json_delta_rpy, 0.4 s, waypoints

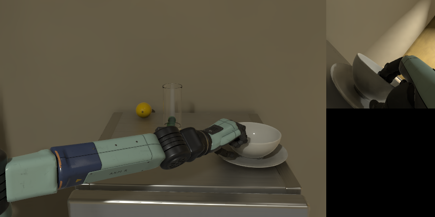R 458 572 49, 9 69 -71, 6 71 70, 27, tips 15 26 124, 24 68 125, 6 68 125, -10 40 66, -21 39 59. Camera 948 -120 449, -70 63 -33, 67 74 -1

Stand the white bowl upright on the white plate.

{"arm": {"position": {"x": -0.1, "y": -5.0, "z": 11.6}, "rotation": {"roll": 0.3, "pitch": 0.0, "yaw": 0.0}, "grip": 0.81, "thumb": {"thumb_x": 0.0, "thumb_y": -26.3, "thumb_z": 0.0}, "index": {"index_x": 0.0, "index_y": 26.5, "index_z": 0.0}, "middle": {"middle_x": 0.0, "middle_y": 25.8, "middle_z": 0.1}, "little": {"little_x": 0.6, "little_y": 0.1, "little_z": -0.5}}}
